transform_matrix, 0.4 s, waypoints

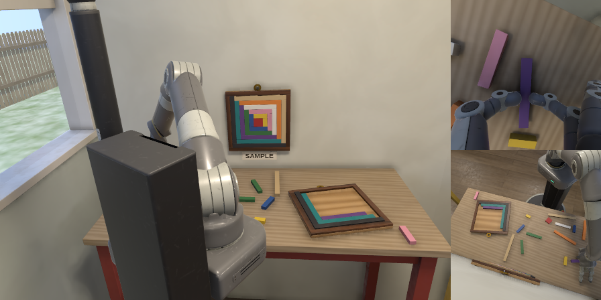R 345 621 864, -5 16 -99, 64 76 9, 12, tips 0 -20 158, 30 119 162, 0 15 160, -30 121 160. Base. Camera -383 -481 1573, 66 63 -40, 67 -74 -6
matrix: -0.767 0.639 -0.053 0.345 0.625 0.764 0.157 0.621 0.141 0.087 -0.986 0.864; gripper: 0.012; thumb: 0.000 -0.020 0.158; index: 0.030 0.119 0.162; middle: 0.000 0.015 0.160; ring: -0.030 0.121 0.160
base: 0.000 0.000 0.000

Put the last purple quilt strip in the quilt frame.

matrix: -0.771 0.635 -0.049 0.345 0.622 0.767 0.157 0.620 0.138 0.090 -0.986 0.887; gripper: 0.000; thumb: 0.000 -0.017 0.157; index: 0.030 0.114 0.165; middle: 0.000 0.011 0.158; ring: -0.030 0.112 0.167
